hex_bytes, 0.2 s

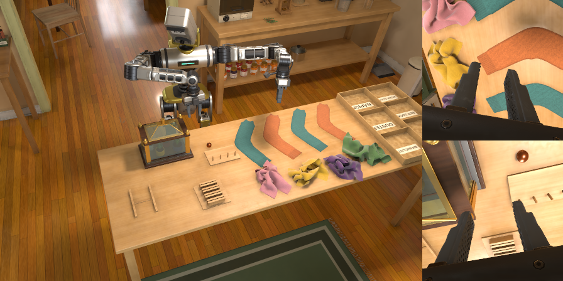R -55 1197 1440, 5 99 -12, 94 0 35, 46. L 387 1131 1494, -3 95 -30, 5 30 95, 30. Base. Camera 1449, 2 69 72, 100 -3 0

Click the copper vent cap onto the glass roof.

81893BA1D7E9880805941800800800800800800BAE800800800
